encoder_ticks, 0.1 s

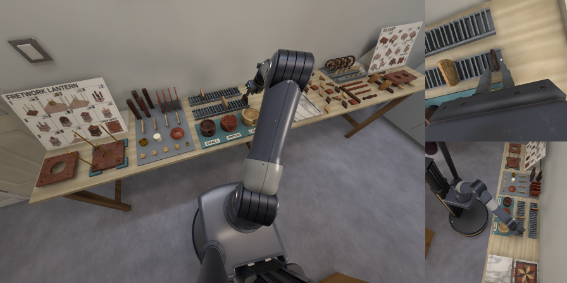R joints 25 52 61 17 47 -42, 665 -230 915, 41 5 -91, 12 -99 0, 24. Torso joints 474. Base. Head -12 57. Camera 10 138 1486, 53 -11 -84, -20 -98 0
2334,2639,2742,2242,2585,1575,24,474,0,0,2048,1916,2700

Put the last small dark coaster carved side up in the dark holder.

2330,2657,2733,2242,2576,1579,24,474,0,0,2048,1916,2700
